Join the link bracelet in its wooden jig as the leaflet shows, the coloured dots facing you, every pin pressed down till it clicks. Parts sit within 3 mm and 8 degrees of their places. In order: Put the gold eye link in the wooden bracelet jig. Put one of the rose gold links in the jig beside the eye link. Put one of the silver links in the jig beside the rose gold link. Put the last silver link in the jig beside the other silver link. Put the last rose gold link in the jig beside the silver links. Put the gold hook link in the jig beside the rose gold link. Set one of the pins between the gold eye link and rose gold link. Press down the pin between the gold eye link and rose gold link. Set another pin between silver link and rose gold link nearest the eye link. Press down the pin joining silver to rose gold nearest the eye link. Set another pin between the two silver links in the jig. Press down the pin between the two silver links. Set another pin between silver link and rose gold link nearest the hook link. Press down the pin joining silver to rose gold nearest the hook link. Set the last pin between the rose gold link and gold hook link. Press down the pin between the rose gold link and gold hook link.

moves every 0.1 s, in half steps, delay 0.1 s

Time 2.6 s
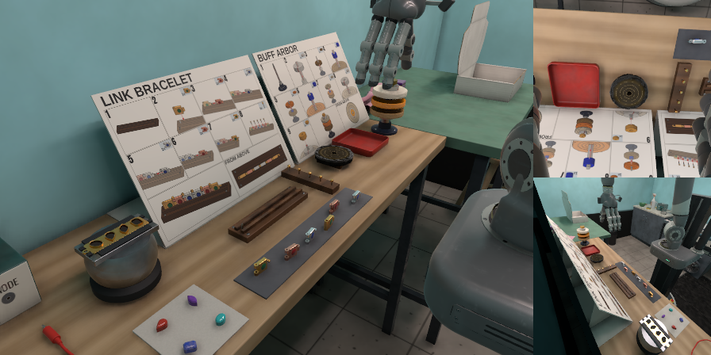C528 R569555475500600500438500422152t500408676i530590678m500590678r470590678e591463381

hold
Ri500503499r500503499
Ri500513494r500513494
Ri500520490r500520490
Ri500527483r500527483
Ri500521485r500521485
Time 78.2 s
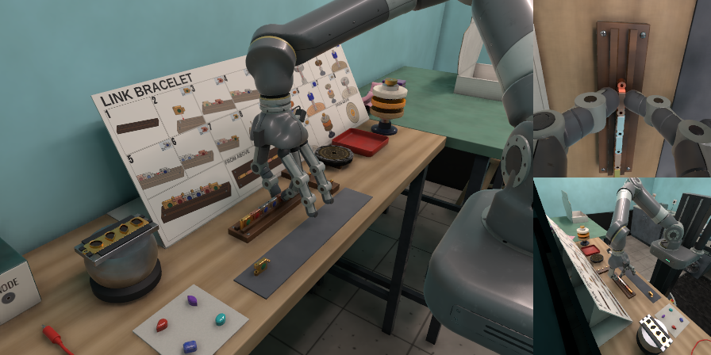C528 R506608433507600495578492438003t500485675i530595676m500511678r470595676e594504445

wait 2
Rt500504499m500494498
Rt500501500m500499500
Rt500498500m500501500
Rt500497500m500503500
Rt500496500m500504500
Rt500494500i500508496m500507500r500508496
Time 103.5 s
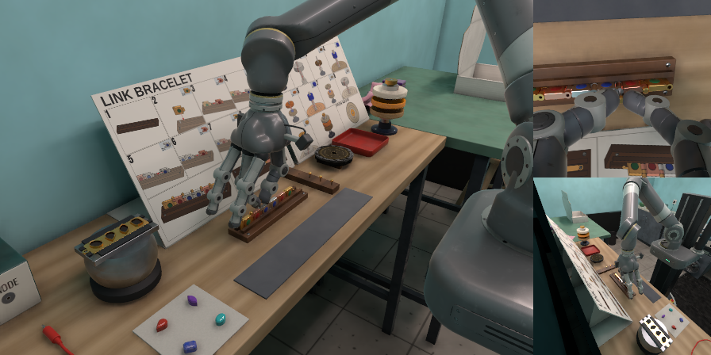C528 R495603419493599493432490428002t500485675i530594677m500510678r470595676e590496438

Rt500498500m500501500
Rt500497500m500503500
Rt500496500m500503500
Rt500494500i500509496m500507500r500508496
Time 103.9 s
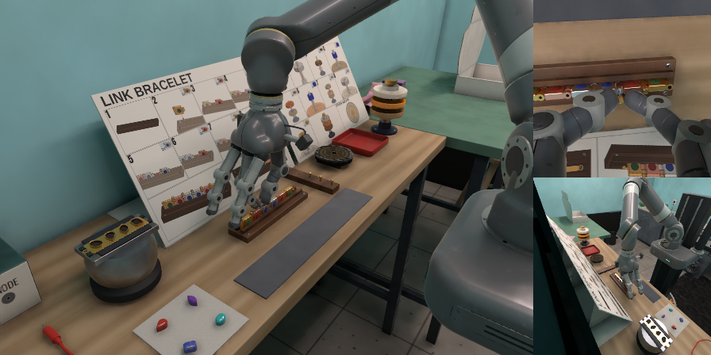C528 R495604419493599493432490428006t500483676i530594677m500513678r470595676e590496438

Rt500496500i500517491r500517491
Ri500522486r500517490
Ri500519487r500516489
Ri500513490r500514490
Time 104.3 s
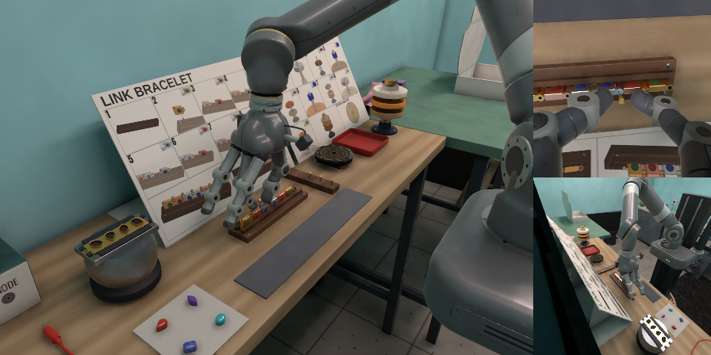C528 R495604419493599493432490428016t500479676i530607671m500518678r470607670e590496438

R500490500i500507494
R500472500i500503497r500506495
R493468491i500505496
R482480478
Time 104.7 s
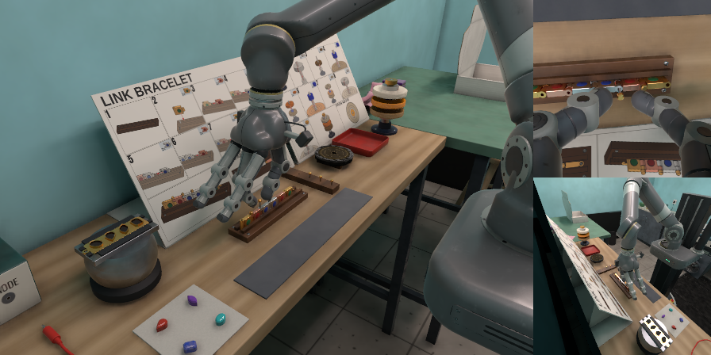C528 R495601419493599493432490428018t500478676i530620661m500519678r470623658e591494437

R478496477i500504497r500504496
R487510488i500501499
R498518498
R502522500
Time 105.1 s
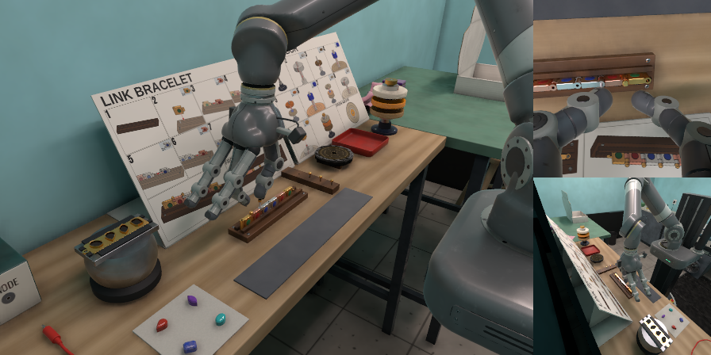C528 R492599415493600493432490428017t500479676i530625657m500519678r470622660e587494436

R500524500i500502498
R500522500
R500520500e500514514
Rt500497502e503514512
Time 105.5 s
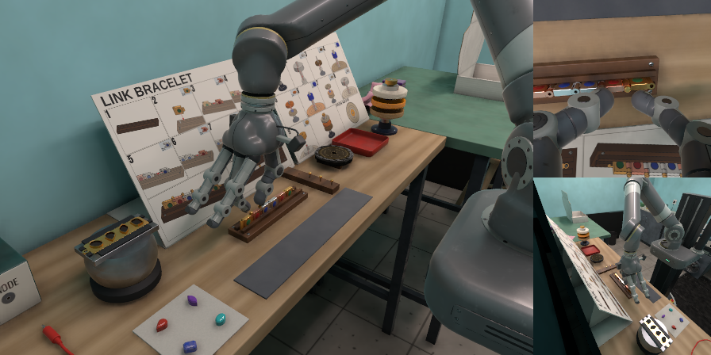C528 R492603416494600493432491428016t500480675i530623659m500519678r470622660e585495437

hold
R498514498t500496503
Rt500495503
R498508498
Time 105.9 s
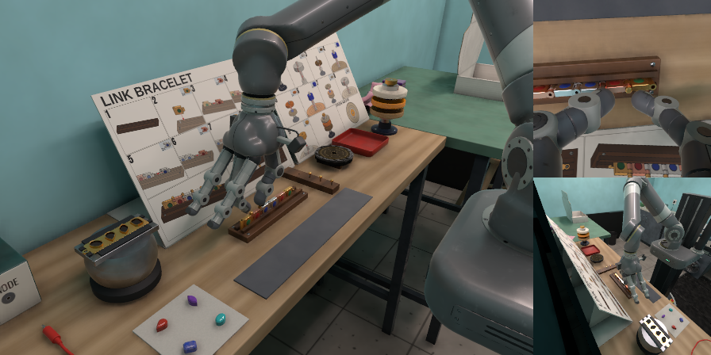C528 R492603416494600494432491428015t500481674i530623659m500519678r470622660e585495438

R498498498t500494504
R498486498t500494503
R500470500498500502500
R509470511t500500499
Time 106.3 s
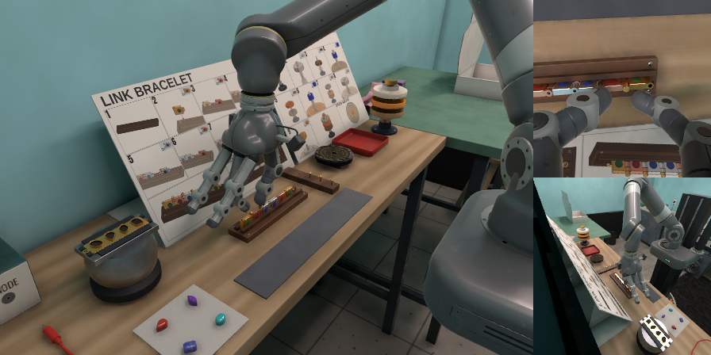C528 R492601415494600493432491428020t500476677i530623659m500519678r470622660e586495437

R519488526500498502500t500503499
R533502546t500503499
R549508566498496500500t500502499
R558508577e559512511
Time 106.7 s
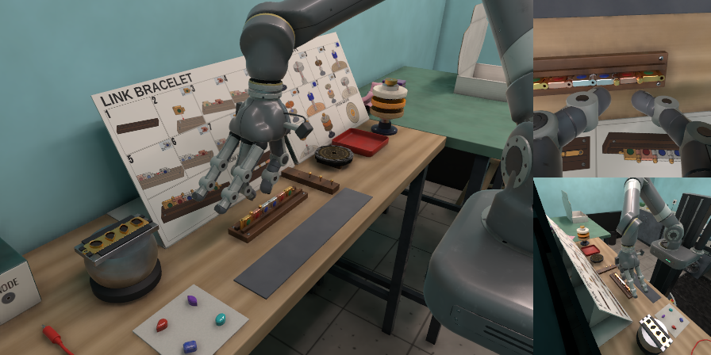C528 R495598419492599493432490427019t500477677i530623659m500519678r470622660e593494437

R559510581500496500500e559512509
R559510581502494498500e554512504
R559508581502494498500
R559506579
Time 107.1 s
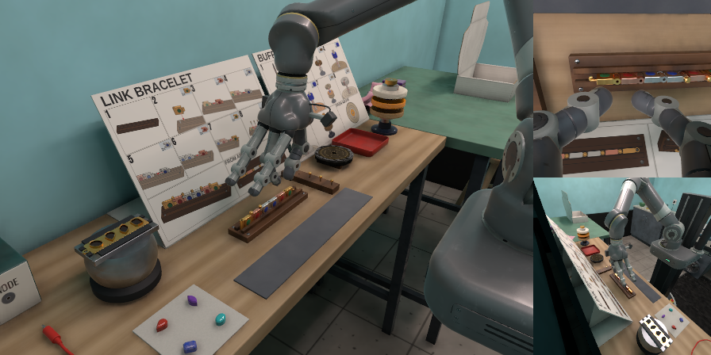C528 R509600438493599492435489424018t500478676i530623659m500519678r470622660e606496438

R559504579500496498500
R550506570
R538514555500498500500e526514505
R524514533e517514506
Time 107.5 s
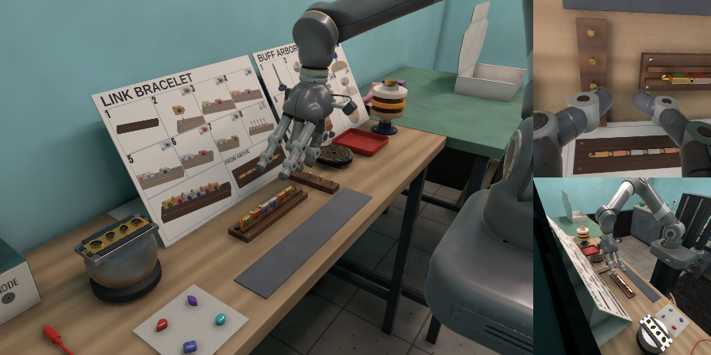C528 R521601455493599491438489422018t500478676i530623659m500519678r470622660e616498438

R511508513e506506503
R502502502502500498500
hold
hold
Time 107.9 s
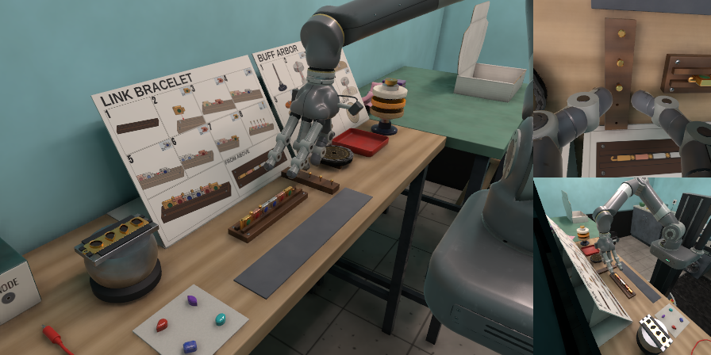C528 R525603460493599491438489422018t500478676i530623659m500519678r470622660e618500439

R500518500
R500536500
R498532500
R500518500
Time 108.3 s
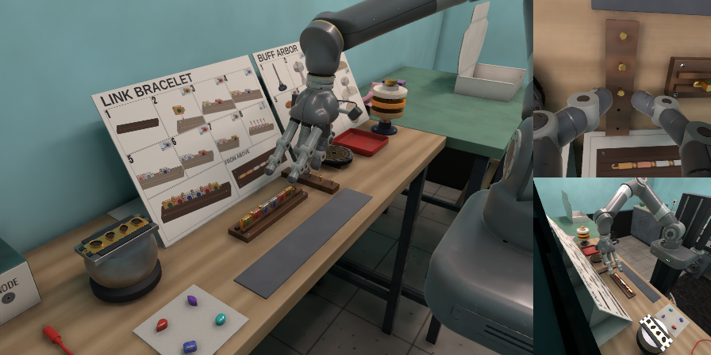C528 R525607460494599492438489422018t500478676i530623659m500519678r470622660e617502440

hold
R500502500
hold
hold
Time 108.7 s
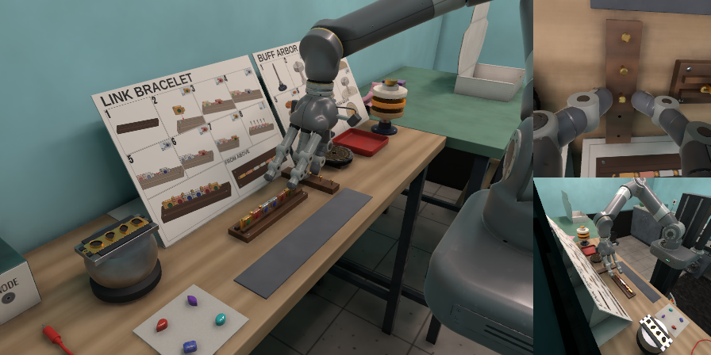C528 R525610460494599492438490422018t500478676i530623659m500519678r470622660e617502441

Rt500505500i500502498m500495500r500503497
Rt500506500m500494500
Rm500494500
Rt500506500i500502498m500494500
Rt500506500m500494500
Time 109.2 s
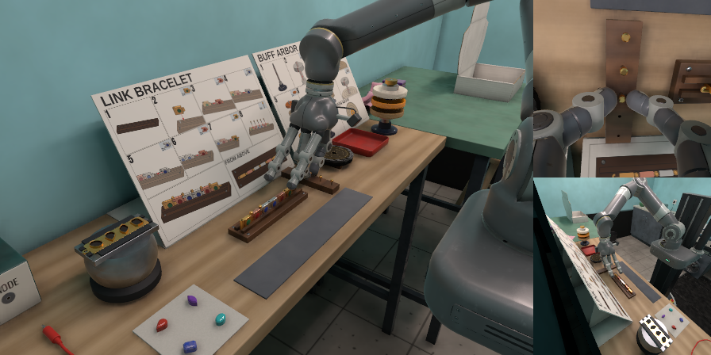C528 R525610460494599492438490422007t500483676i530622659m500514678r470621660e617502441

Rt500503500m500497500
Rt500503498i500502498m500494497r500503497
Rt500506497i500499501m500490495r500499500
R500500498t500508496i500495504m500487494r500495504
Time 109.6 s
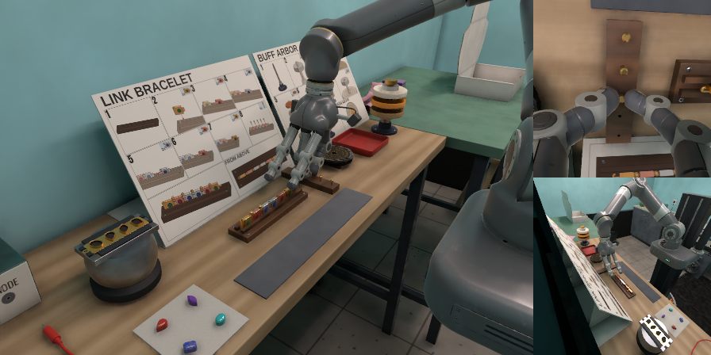C528 R525609460494599492438490422004t500485677i530622660m500512679r470621660e617502441

R500492498i500492506r500494505
R500484498t500509496i500491507r500495504
R498472500i500492506m500489495r500496503
R498464498i500492505e505488491
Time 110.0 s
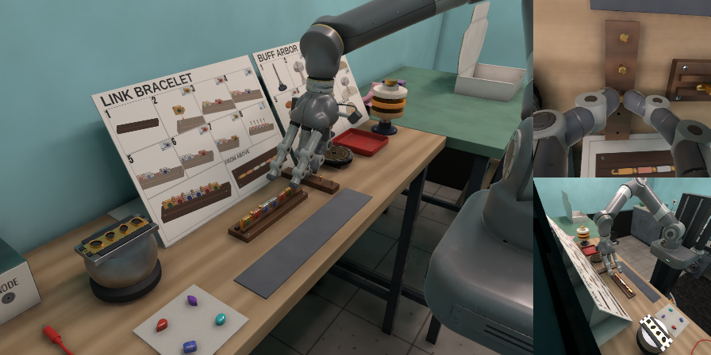C528 R525608460494599492438490422002t500485676i530614666m500511678r470613667e617502440

R488460483t500508497i500497502r500497502e499486488
R476460465i500498501e487480486
R460474443i500496502e475482493
R448490428e462488500
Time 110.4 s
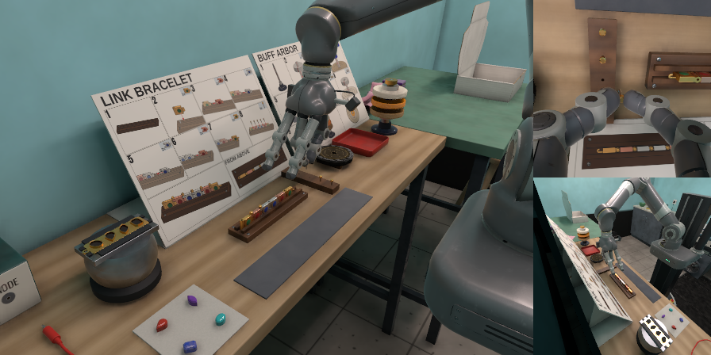C528 R521599454493599492438490422002t500486676i530607671m500511678r470608670e617498437

R443498421i500496502r500499501e455492503
R443498421i500496502e451492504
R445500421i500496502r500499500e449494504
R446502423e449496502
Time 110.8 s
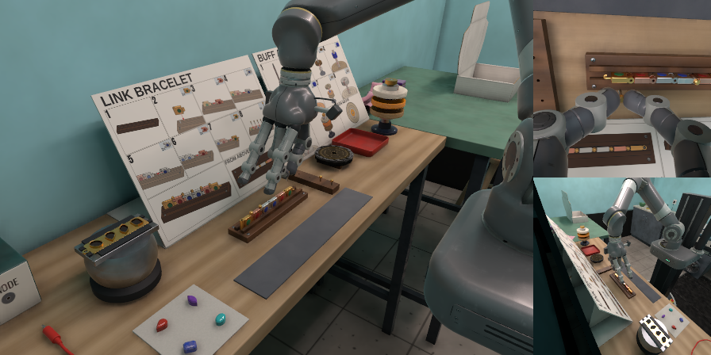C528 R508598437494600492438490422002t500486676i530601674m500511678r470607671e607495437

R457506437i500496502e455500503
R471510456
R484508478
hold
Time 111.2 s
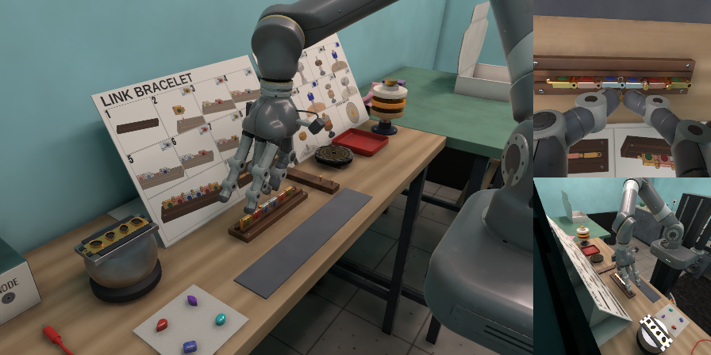C528 R500599425494600492438490422002t500486676i530598675m500511678r470602674e596495438

hold
hold
R500506502
R500510500
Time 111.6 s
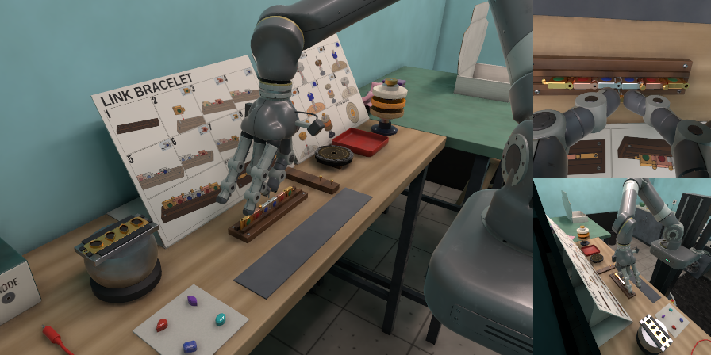C528 R500600425494599492438490422002t500486676i530597676m500511678r470602674e596495438

R500512500
R500510500
R500510500
R500510500
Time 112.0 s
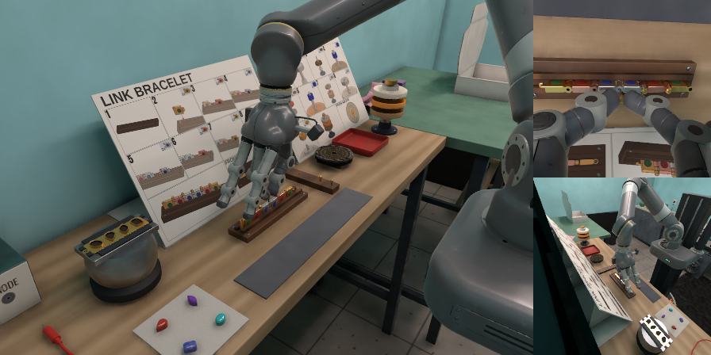C528 R500602425494599492438490422002t500486676i530597676m500511678r470602674e595496439

hold
hold
hold
Rt500504499m500494498r500503498
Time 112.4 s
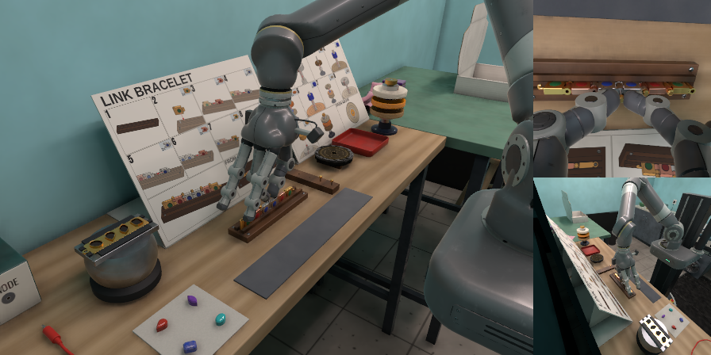C528 R500603425494599492438490422002t500486676i530597676m500511678r470602674e595496439

Rt500501500m500499500r500501500
Rt500498500m500501500
Rt500497500m500503500
Rt500496499m500503499
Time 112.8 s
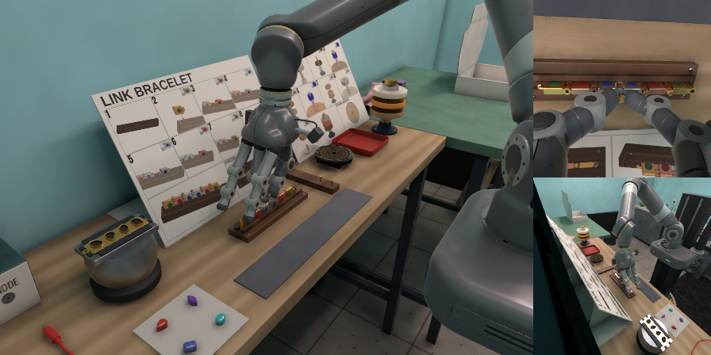C528 R500603425493599492438490422005t500484676i530597676m500513679r470602674e595496439

Rt500494500i500508496m500507500r500507496
Rt500496500i500516490r500513491
Ri500516490m500504500r500511492
Rt500499500i500515489r500510492
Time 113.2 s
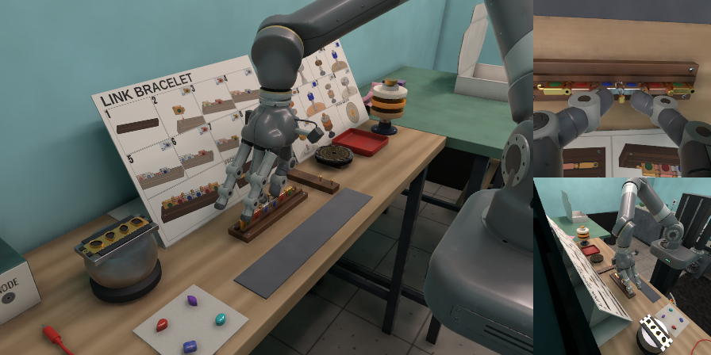C528 R500603425494599492438490422016t500479676i530607670m500519678r470610669e595496439

Ri500513490r500512491
R500490500i500510492r500510492
R500472500
R495468491i500503498
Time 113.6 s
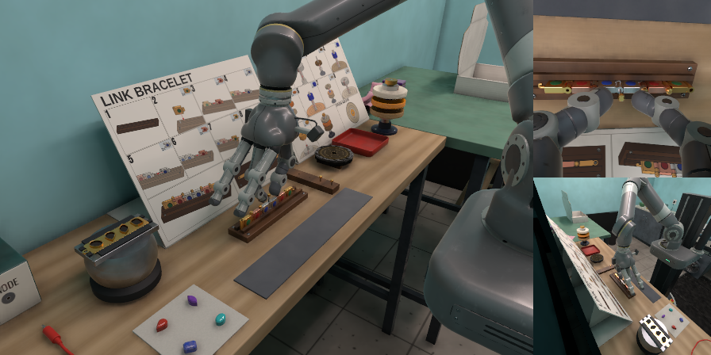C528 R500602425494599492438490422017t500479676i530622659m500519678r470623659e595496439

R482480478r500502499
R479498475
R489512487
R500518496e495512511
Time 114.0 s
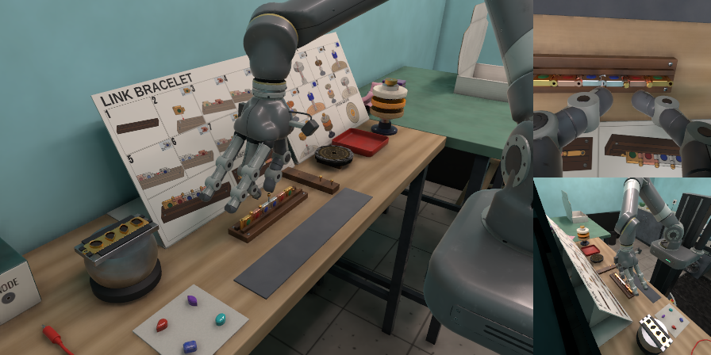C528 R497599421494599492438490422017t500479676i530625657m500520678r470625657e593494437

R502520500
R498522500
R500524498t500498501
R500522500
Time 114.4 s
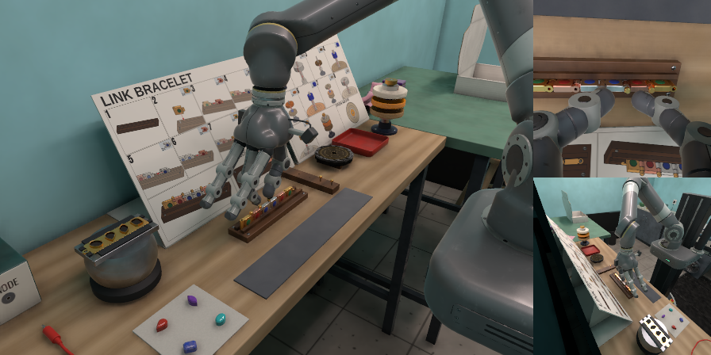C528 R497602421494600492438490422016t500480675i530625657m500520678r470624658e592495439

Rt500497502
R500514498t500495502
Rt500495503
Rt500494503
